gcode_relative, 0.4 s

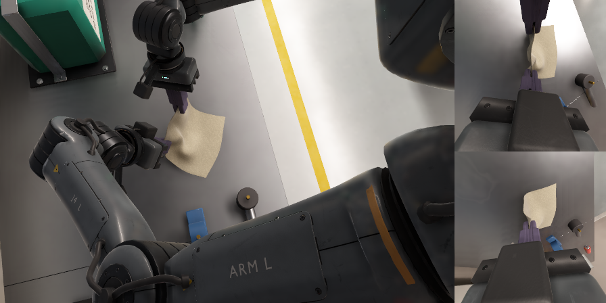R 330 -26 92, -12 31 -94, -97 18 18, 2. L 361 64 82, -33 -31 -89, -87 47 16, 2. Base. Camera 228 302 875, -1 -28 -96, -100 -4 2

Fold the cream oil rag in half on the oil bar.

T1 G91 G1 X-4.5 Y-2.8 Z1.7 A-0.4 B0.0 C-2.7 S4.4
T2 G91 G1 X-6.8 Y3.2 Z8.0 A6.4 B-2.5 C6.6 S5.3
